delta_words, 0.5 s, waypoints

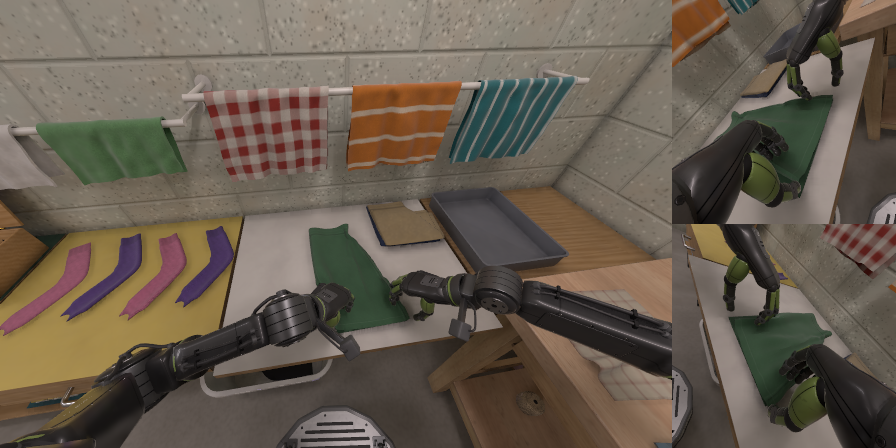R 174 542 261, -11 99 -2, -74 -7 67, 46, tips 15 16 124, 21 77 125, 4 78 125, -13 78 122, -28 80 109. L 9 543 236, 9 100 1, -52 6 -85, 47, tips 15 -16 125, 21 -77 125, 4 -78 125, -12 -78 122, -28 -80 109. Base. Head -1 44. Camera 593, 0 69 72, 100 0 0

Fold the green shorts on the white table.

R left 14 down 8 near 4 cw 11 tipleft 3 open 1t500500500i500500500m500501500r500500500l500500500 L right 8 down 8 tipaway 1 ccw 11 tipright 3 open 1t500501500i500500500m500500500r500500500l500500500 B500500500
